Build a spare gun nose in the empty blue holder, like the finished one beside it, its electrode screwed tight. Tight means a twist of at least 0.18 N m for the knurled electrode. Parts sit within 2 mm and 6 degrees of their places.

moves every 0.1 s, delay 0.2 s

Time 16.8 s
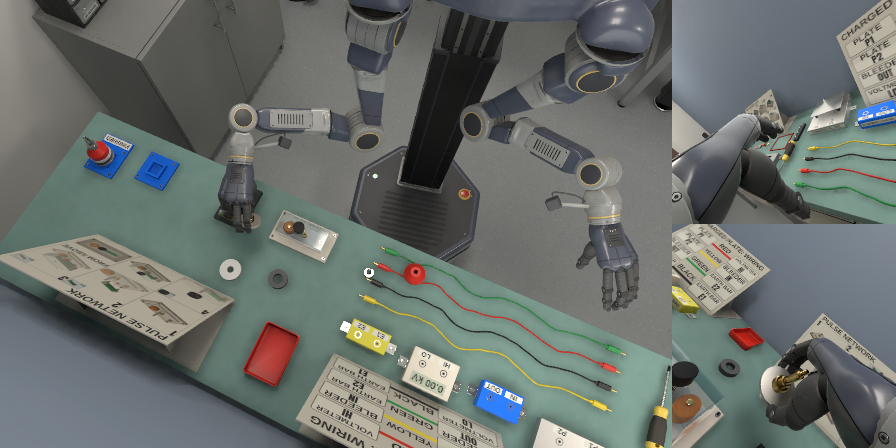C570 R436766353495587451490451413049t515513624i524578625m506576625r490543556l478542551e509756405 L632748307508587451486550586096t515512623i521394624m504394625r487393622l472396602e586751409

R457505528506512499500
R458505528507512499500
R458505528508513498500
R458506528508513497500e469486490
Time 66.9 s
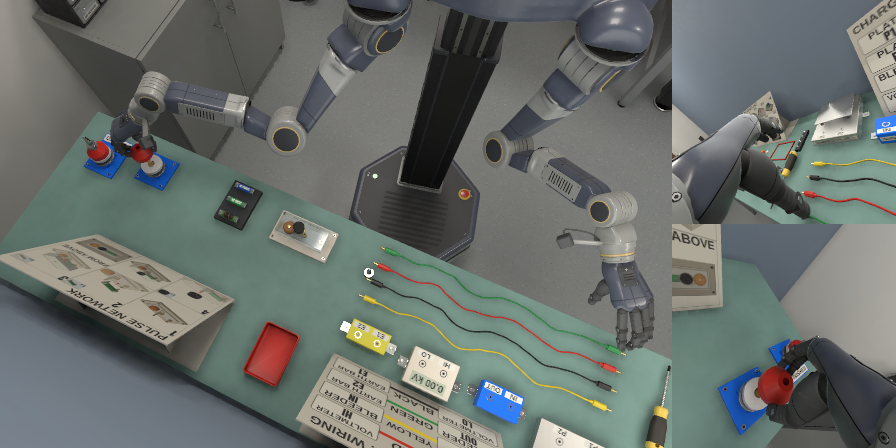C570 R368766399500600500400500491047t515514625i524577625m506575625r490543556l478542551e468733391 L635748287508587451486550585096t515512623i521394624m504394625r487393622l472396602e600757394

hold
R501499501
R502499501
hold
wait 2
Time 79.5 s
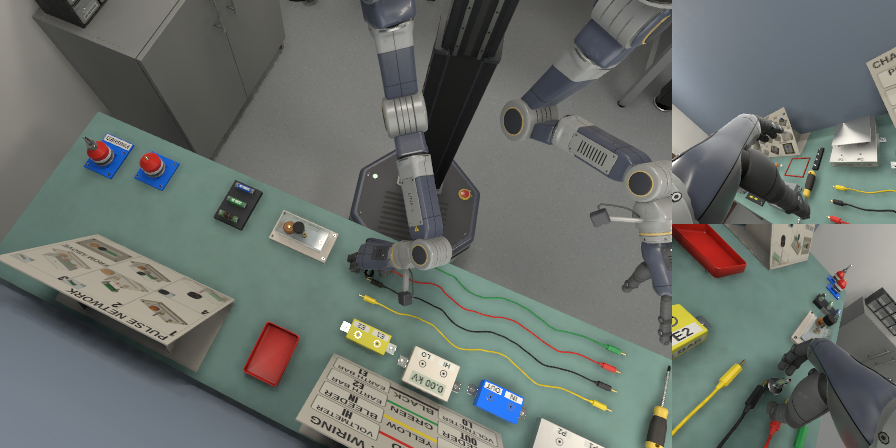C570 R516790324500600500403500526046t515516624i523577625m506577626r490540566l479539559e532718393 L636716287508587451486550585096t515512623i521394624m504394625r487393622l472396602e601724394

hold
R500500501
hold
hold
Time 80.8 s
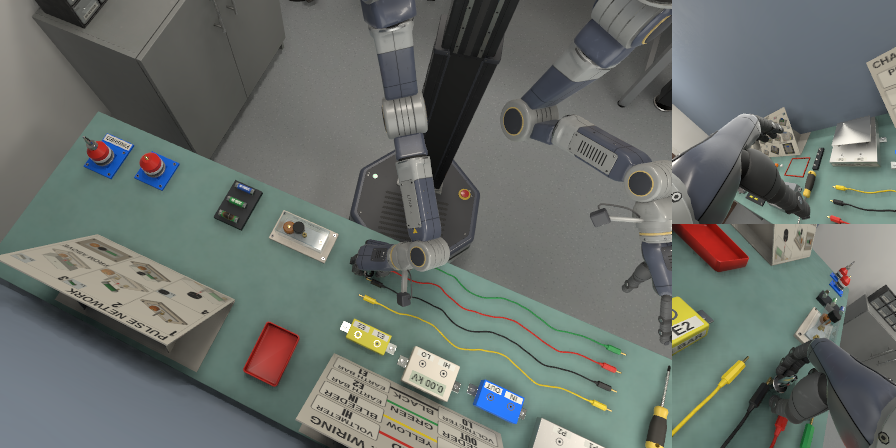C570 R516792324500600499403500526027t515525624i523568626m506566626r490540566l479539559e532718392 L636716287508587451486550585096t515512623i521394624m504394625r487393622l472396602e601724394

Rt500505500i500494500m500494500
Rt500502499i500498499m500498499
Rt500507498i499496499m500497498r500500499l500501499
Rt501512497i499495498m499495497r500500497l500500498
Rt501514496i499494498m499494497l501500497
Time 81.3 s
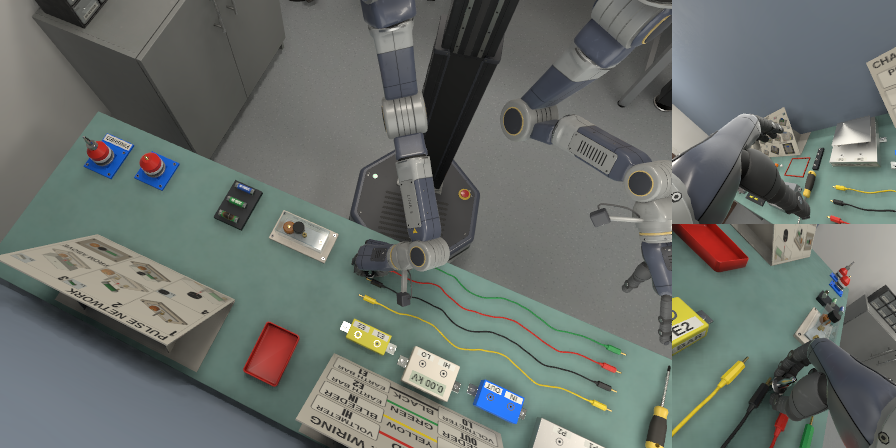C570 R516792325500600500403500526020t515527625i524563626m507560626r490540566l479539559e532718392 L636716287508587451486550585096t515512623i521394624m504394625r487393622l472396602e601724394

Rt501514496i499493497m499493497r500500497l501500497
R499497501i499492498r500500497
R499493501500500501500r500500497l500500498
R501486501502500507500r500500497l500500498
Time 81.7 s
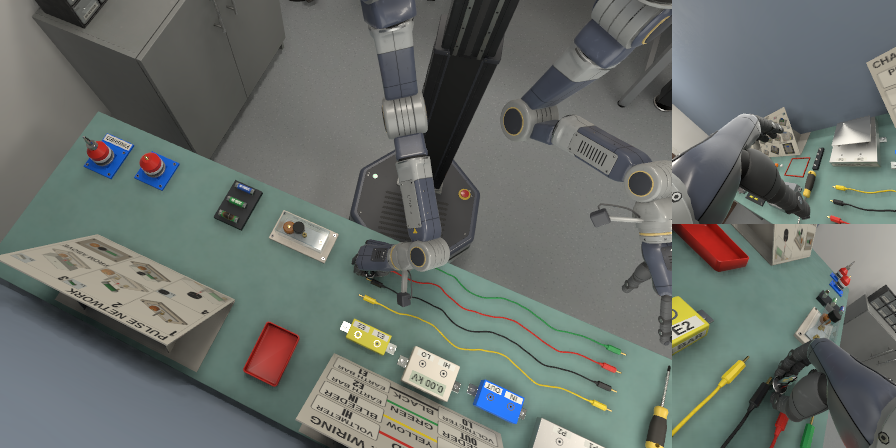C570 R516792324500600500403500526017t516529624i524563625m506560625r490540563l480539556e532718392 L636716287508587451486550585096t515512623i521394624m504394625r487393622l472396602e601724394

R502478501504500514500
R503469500504500517500r500500497l500501498
R503464500504500518500
R502466500504501517500
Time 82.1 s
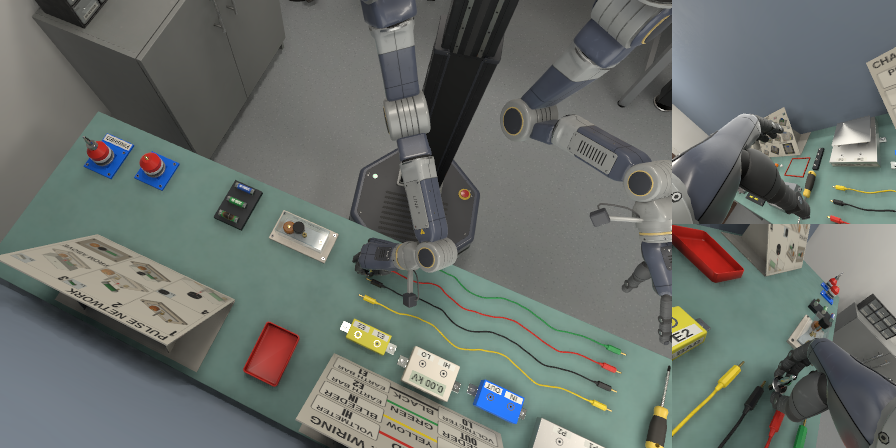C570 R516785325486599503404486525017t515529624i524562626m506560625r491540560l479539554e534716389 L636716287508587451486550585096t515512623i521394624m504394625r487393622l472396602e601724394

R501472501504501514500r499501498l500501499
R500484501503500508500
R500494501501500503500
Rt500513497r500502499l500501499
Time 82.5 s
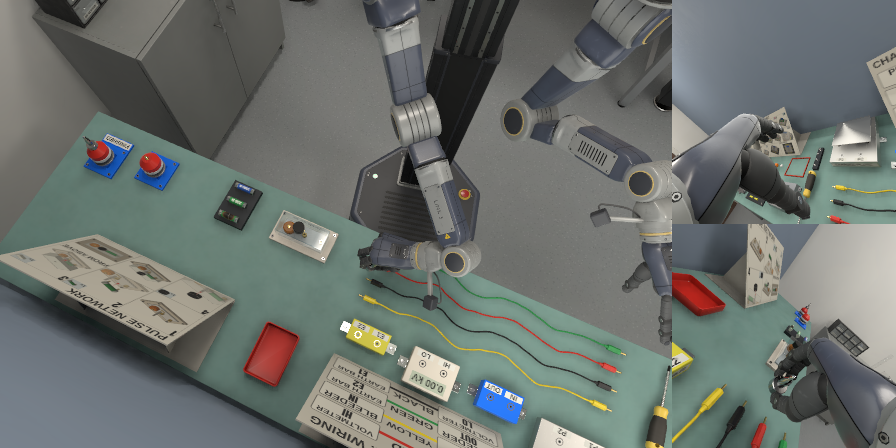C570 R516773324466594508410465524017t515529624i524562626m506560625r490540558l479540552e537713386 L636716287508587451486550585096t515512623i521394624m504394625r487393622l472396602e601724394

hold
hold
hold
R500500502
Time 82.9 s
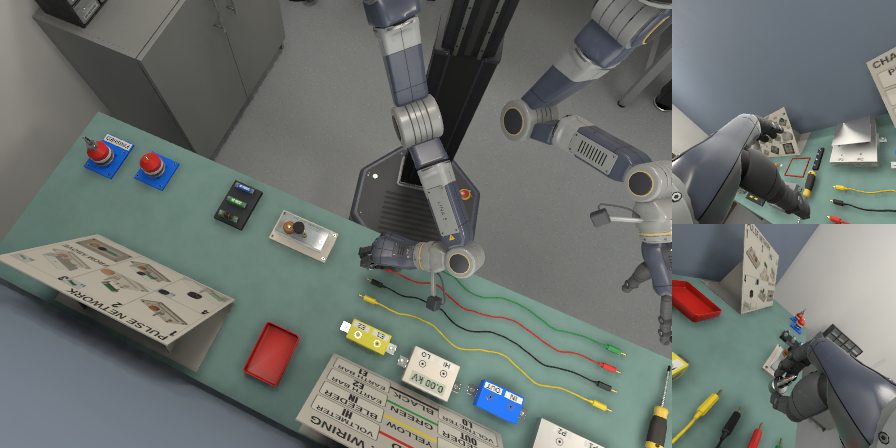C570 R516771324463593509411462524017t515529624i524562626m506560625r490542556l478542551e537712385 L636716287508587451486550585096t515512623i521394624m504394625r487393622l472396602e601724394

R500501502
hold
hold
Rm500495498
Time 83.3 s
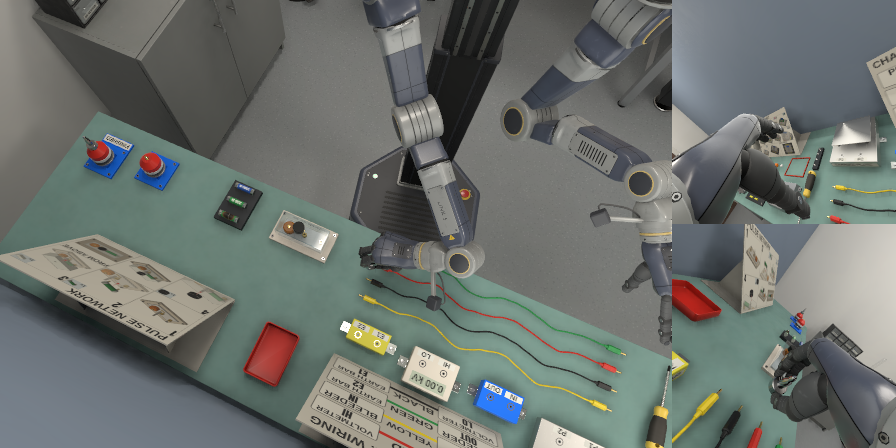C570 R516772325463593509411462524017t515529624i524562626m506560625r490542556l478542551e537712385 L636716287508587451486550585096t515512623i521394624m504394625r487393622l472396602e601724394

hold
R498493500500498500500
R496482499500494500500
R493469498500490501500
R491458498500487502500
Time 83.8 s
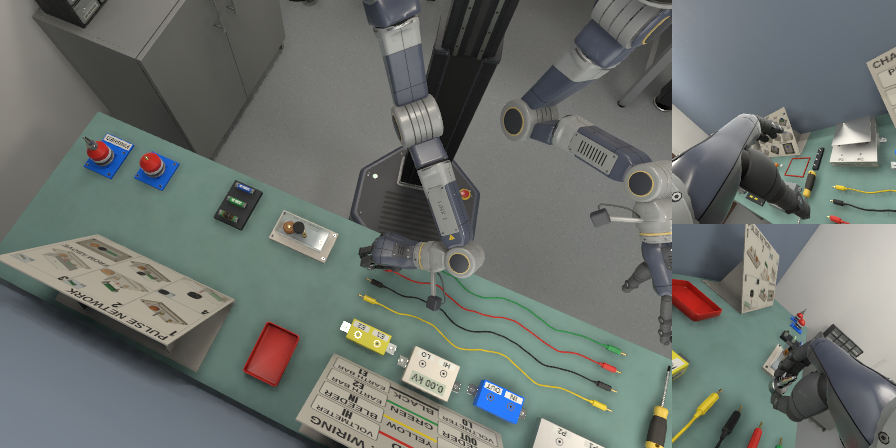C570 R516770324463593509410462522017t515529624i524562626m506560625r490542556l478542551e536714387 L636716287508587451486550585096t515512623i521394624m504394625r487393622l472396602e601724394

R489452498500485502500
R487451497500484502500
R486450497500484502500
R485450497500484502500
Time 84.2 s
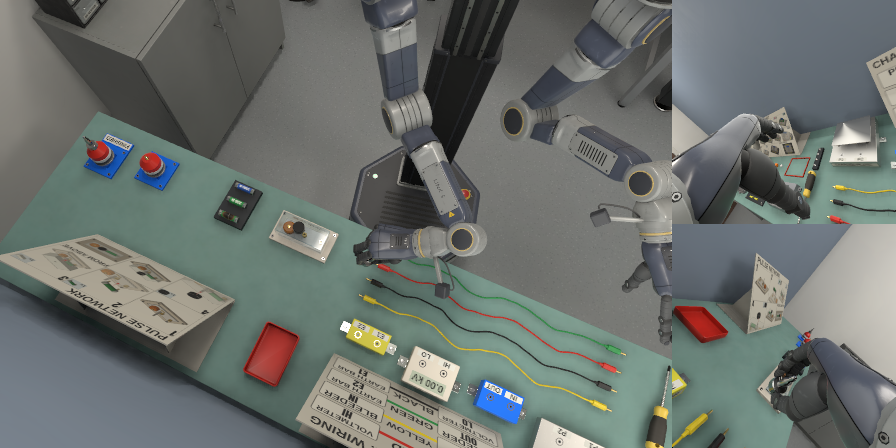C570 R512754323461592502408461506017t515529624i524562626m506560625r490542556l478542551e532719395 L636716287508587451486550585096t515512623i521394624m504394625r487393622l472396602e601724394

R484451498500485502500
R483451498500485502500
R482450498499485502500
R481450499499485502500
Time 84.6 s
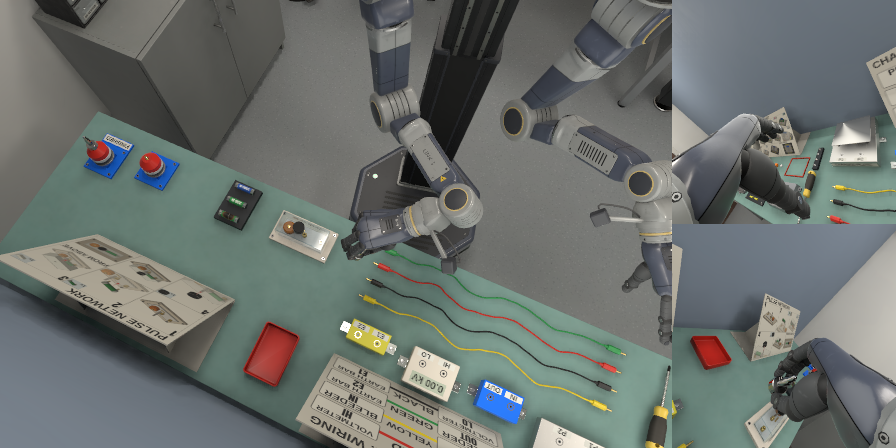C570 R505730320460591492411459482017t515529624i524562626m506560625r490542556l478542551e526722400 L636716287508587451486550585096t515512623i521394624m504394625r487393622l472396602e601724394

R479452500499486502500t502513496i498492497e499500498
R477452501499486502500
R475453502499487502500
R472454503499487502500
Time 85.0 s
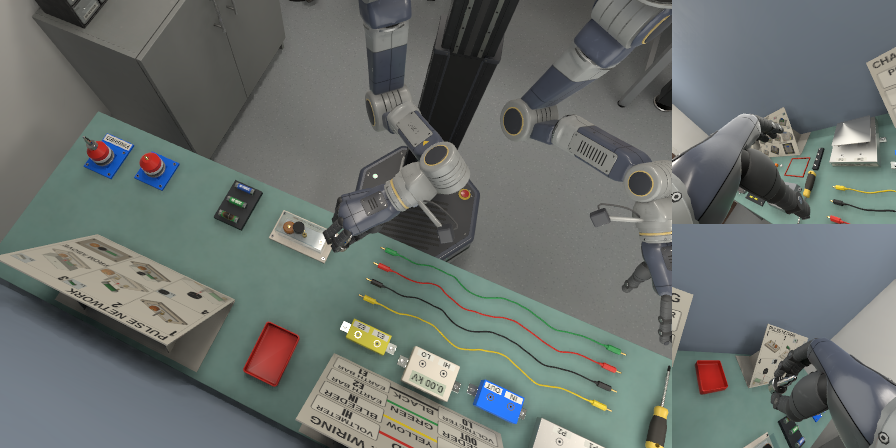C570 R496709319461590482418457463017t515529624i523562626m506560625r490542556l478542551e525722399 L636716287508587451486550585096t515512623i521394624m504394625r487393622l472396602e600724394

R470457504499488502500
R467460505499488502500
R465466507499489502500
R464474509499490501500
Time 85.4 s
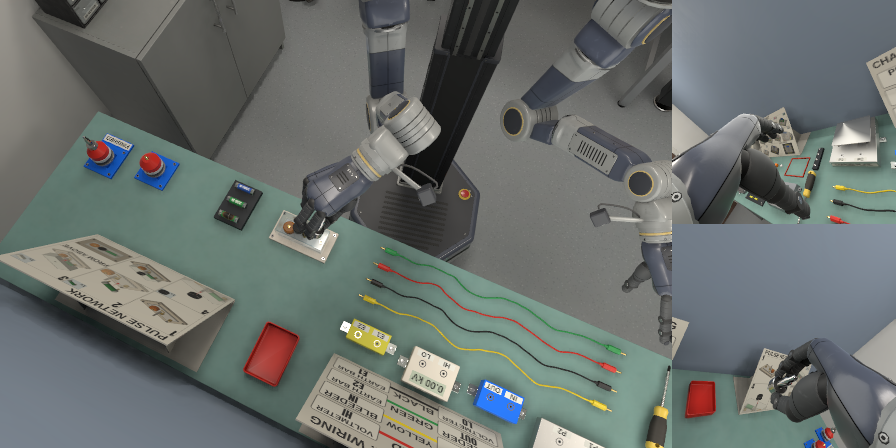C570 R484689320463589473427454448017t515529624i523562625m506559625r490542556l478542551e522719391 L636716287508587451486550585096t515512623i521394624m504394625r487393622l472396602e600724394

R463483511499491501500
R463491512499492501500
R464502513499492501500
R466512513499492501500
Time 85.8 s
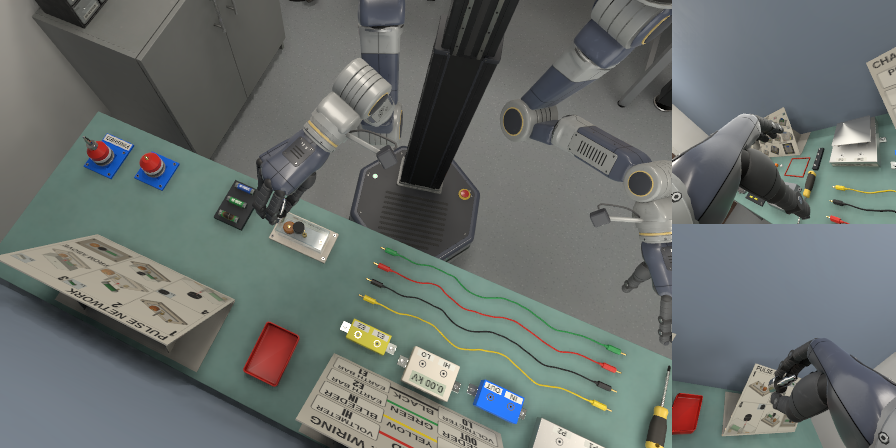C570 R470680322466588468436453440017t515529624i523562625m506559625r490542556l478542551e518716386 L636716287508587451486550585096t515512623i521394624m504394625r487393622l472396602e601724394

R470520513499492501500
R476526511498493501500
R483528508498494501500
R490526506499494500500 L501500501
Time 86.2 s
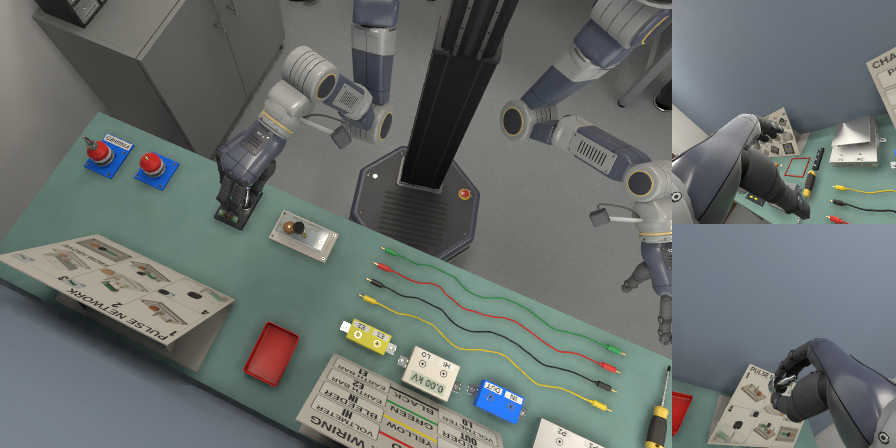C570 R454686328469587462445451432017t515529624i523562625m506559625r490542556l478542551e512721394 L636716287508587451486550585096t515512623i521394624m504394625r487393622l472396602e601724394

R495519503500496500500
R498508502
R500501501
hold
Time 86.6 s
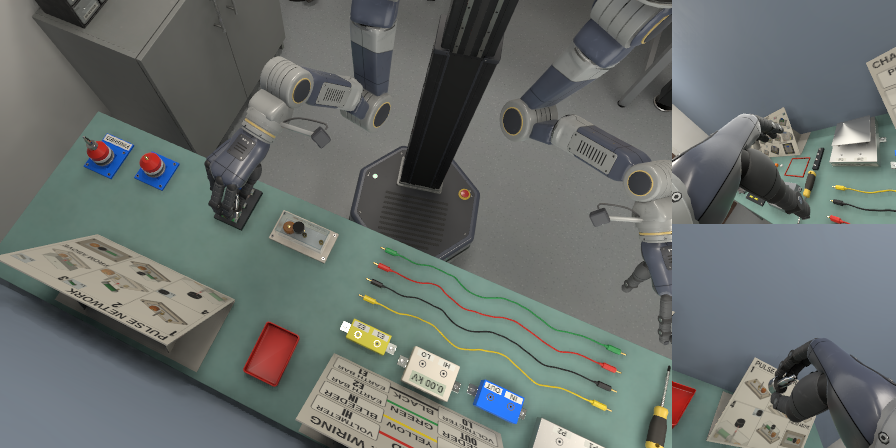C570 R450696329472587459450450429017t515529624i523562625m506559625r490542556l478542551e512723402 L636716287508587451486550585096t515512623i521394624m504394625r487393622l472396602e600724394

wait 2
Rt501513497m501496499
R502498501
R502498500
hold
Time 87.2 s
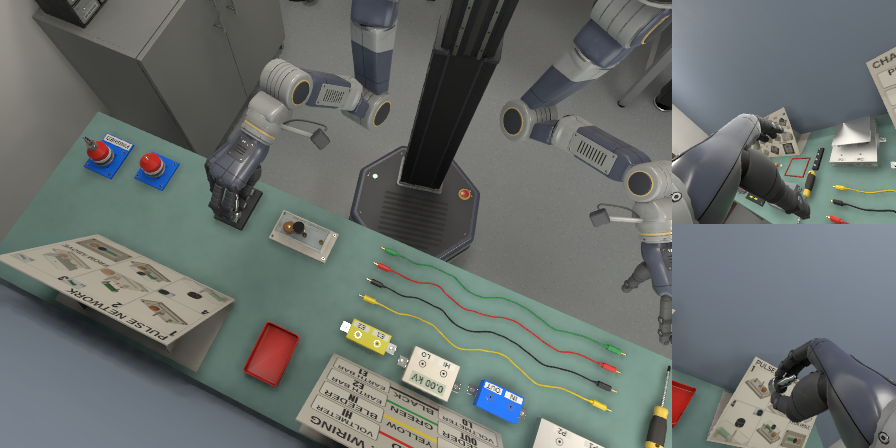C570 R450696329472587459450450429017t515529624i523562625m506559625r490542556l478542551e512723402 L636716287508587451486550585096t515512623i521394624m504394625r487393622l472396602e600724394

R501499501
hold
B500499499
B502493491
B505482477
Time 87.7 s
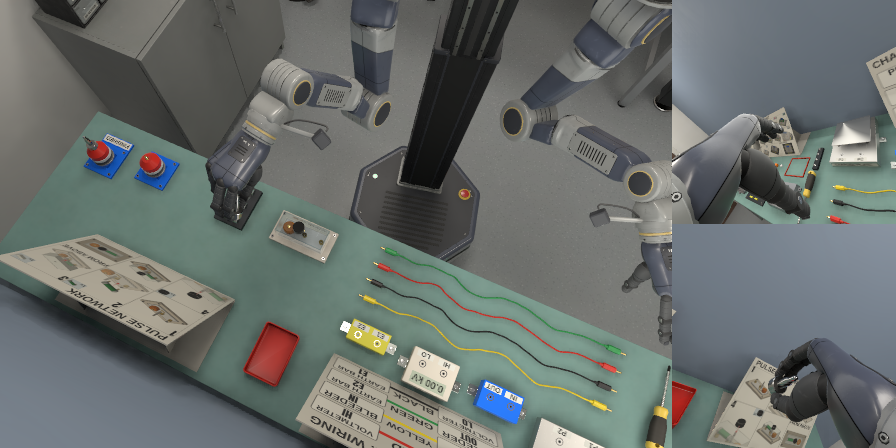C570 R450695329472587459450450429017t515529624i523562625m507560626r490542556l478542551e512723402 L636716287508587451486550585096t515512623i521394624m504394625r487393622l472396602e600724394

B508469462
B511459448
B513451438
B514446433
